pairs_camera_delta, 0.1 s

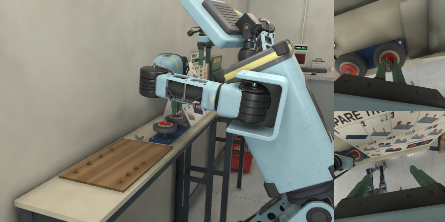R 179 -234 1522, -2 97 24, 38 -21 90, 110. L 43 2 1408, -2 97 25, 77 -14 62, 17. Base. Camera 421, 2 -97 -24

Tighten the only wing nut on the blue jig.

R: position x=+0 y=+0 z=+0 | L: position x=+0 y=+0 z=+0 rotation rx=-0.6 ry=+25.7 rz=+6.4 grip=-1 | base forward=+0 left=+0 turn_left=+0.0
